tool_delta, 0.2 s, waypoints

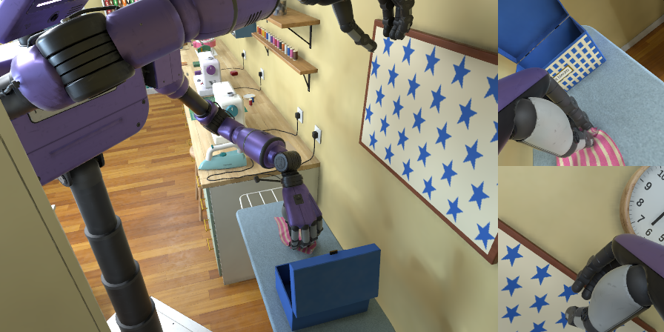R 339 227 968, 51 85 12, 83 -53 20, 31, tips 26 54 218, 37 110 219, 7 110 219, -22 111 213, -48 114 191. L 130 1037 1021, 3 100 2, -24 -1 97, 0, tips 26 -70 219, 37 -93 221, 7 -88 220, -22 -88 213, -49 -92 191. Camera 1944, -3 54 84, 100 6 0

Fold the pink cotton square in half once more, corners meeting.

R500500500500500500501t500500500m500501500r500500500l500499500 L501503505499500500500t503463486i497524491m501509495r500499500l500499500
